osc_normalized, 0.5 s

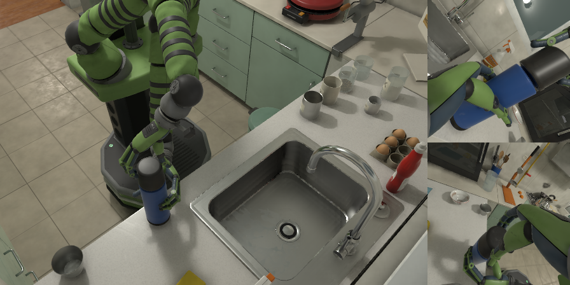R 656 -373 254, 1 -4 -100, -36 -93 3, 77, tips 13 -2 146, 22 89 145, 5 90 145. L 645 -398 115, 34 -94 -1, -94 -34 0, 76, tips 14 3 146, 23 -87 145, 6 -88 145. Camera 1202 -651 1046, -48 44 -76, 67 74 1

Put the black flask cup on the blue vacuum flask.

[0.018, -0.014, -0.002, 0.006, -0.003, -0.583, -0.04, 0.000, 0.000, 0.000, 0.000, 0.000, 0.000, 0.000, 0.000, 0.000, 0.000, 0.000, 0.000, 0.000, 0.000, 0.000, -0.03, 0.000, 0.000, 0.000, 0.000, 0.000, 0.000, 0.000, 0.000, 0.000]
